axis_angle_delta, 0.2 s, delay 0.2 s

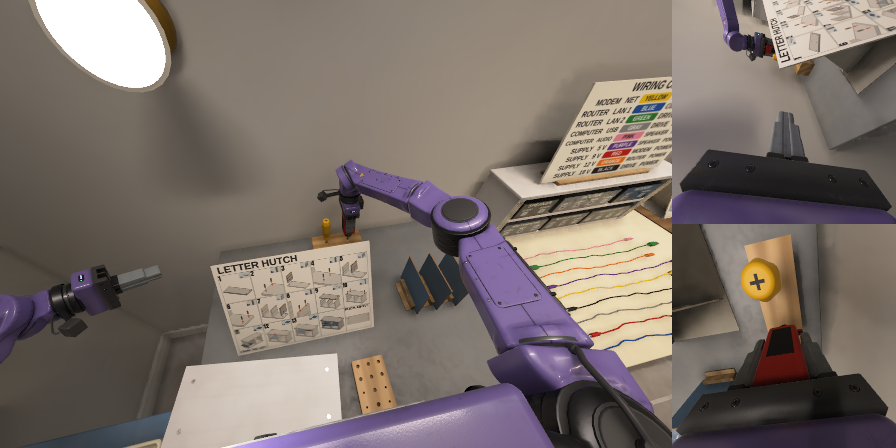R 655 -151 158, 0 0 -100, 100 3 0, 46. L 474 369 280, 48 -82 -31, -16 27 -95, 0. Base. Head -10 48. Camera 129 -14 761, 66 -12 -74, -17 -98 0

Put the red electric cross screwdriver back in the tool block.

right position: -0.1 -0.1 0.2; rotation: -0.09 1.00 -0.02 0.1; gripper: 3.6
left position: -0.1 0.0 0.1; rotation: -0.10 -0.99 0.00 0.1; gripper: 0.0
base: 0.0 0.0 0.0
